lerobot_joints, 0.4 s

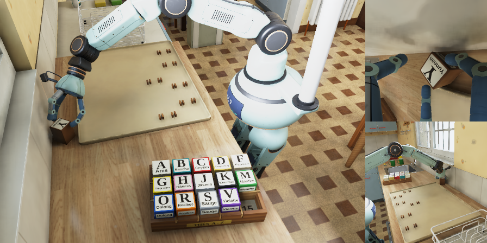R joints 8 58 62 67 48 76, 766 65 89, 49 62 -62, -38 -48 -79, 70, tips 0 -43 147, 38 21 146, -37 22 146. Torso joints 322. Base. Camera 575 886 764, -20 -70 -68, -96 27 0
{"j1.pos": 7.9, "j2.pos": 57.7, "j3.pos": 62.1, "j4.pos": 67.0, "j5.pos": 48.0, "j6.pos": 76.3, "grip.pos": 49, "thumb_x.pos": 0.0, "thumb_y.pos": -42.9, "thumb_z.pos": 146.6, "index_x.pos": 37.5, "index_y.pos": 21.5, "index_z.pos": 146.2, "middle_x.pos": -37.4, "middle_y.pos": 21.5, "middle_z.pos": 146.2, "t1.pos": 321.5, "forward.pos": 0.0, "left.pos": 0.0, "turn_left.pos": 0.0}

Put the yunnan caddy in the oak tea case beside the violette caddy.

{"j1.pos": 7.9, "j2.pos": 58.4, "j3.pos": 62.0, "j4.pos": 67.7, "j5.pos": 47.7, "j6.pos": 75.4, "grip.pos": 45, "thumb_x.pos": 0.0, "thumb_y.pos": -41.3, "thumb_z.pos": 147.1, "index_x.pos": 35.8, "index_y.pos": 20.5, "index_z.pos": 146.8, "middle_x.pos": -35.3, "middle_y.pos": 20.5, "middle_z.pos": 146.7, "t1.pos": 321.6, "forward.pos": 0.0, "left.pos": 0.0, "turn_left.pos": 0.0}
